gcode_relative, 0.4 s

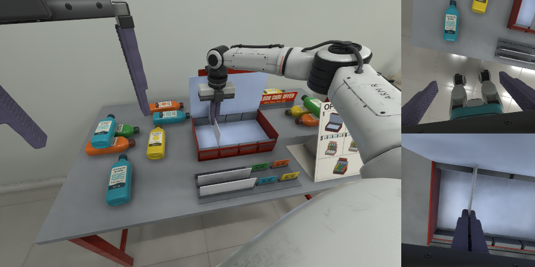R 570 -356 130, 0 0 -100, -35 -94 0, 2. L 373 0 412, 0 0 -100, 0 -100 0, 128. Base. Head -30 43. Camera 142 -41 552, 63 -37 -68, -50 -87 0

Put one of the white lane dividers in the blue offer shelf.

T1 G91 G1 X-0.5 Y0.1 Z-15.0 A0.0 B0.0 C0.0 S0.0
